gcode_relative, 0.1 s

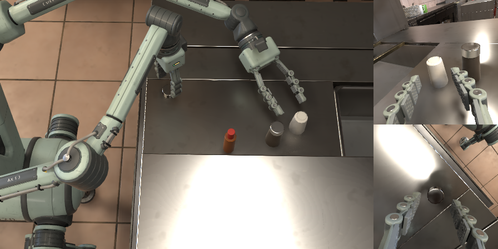R 555 111 54, 0 0 -100, -55 83 0, 54. L 849 59 52, 52 -80 -29, -84 -54 0, 55. Camera 616 -558 1182, -1 44 -90, 100 2 0

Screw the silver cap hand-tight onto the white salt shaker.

T1 G91 G1 X-1.4 Y0.2 Z-9.0
T2 G91 G1 X4.1 Y-6.4 Z-3.5
